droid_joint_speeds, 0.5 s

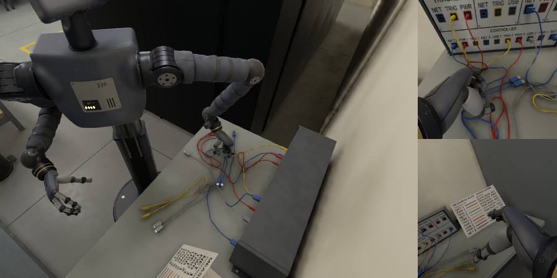R joints -43 8 9 138 74 -43 -2, 315 -116 242, 22 86 -46, 97 -14 20, 96, tips 15 -12 123, 21 106 124, 4 106 125, -13 107 122, -28 104 102. L joints -14 82 -90 112 123 75 23, 135 441 49, 45 -25 -86, -50 -87 0, 9, tips 17 -30 105, 18 -63 106, 7 -44 73, -10 -40 66, -21 -39 59. Torso joints 881. Base. Camera 749 209 979, -62 16 -77, 22 98 3

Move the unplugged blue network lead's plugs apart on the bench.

[0.00, 0.00, 0.00, 0.00, 0.00, 0.00, 0.00, 0.00, 0.000, 0.000, 0.000, 0.000, 0.000, 0.000, 0.000, 0.000, 0.000, 0.000, 0.000, 0.000, 0.000, 0.000, 0.000, 0.19, -0.08, 0.18, 0.08, 0.35, -0.13, -0.32, 0.91, -0.001, 0.014, 0.008, -0.004, -0.013, 0.010, 0.000, 0.000, 0.006, 0.000, 0.000, 0.004, -0.001, 0.000, 0.004, 0.000, 0.000, 0.000, 0.000]
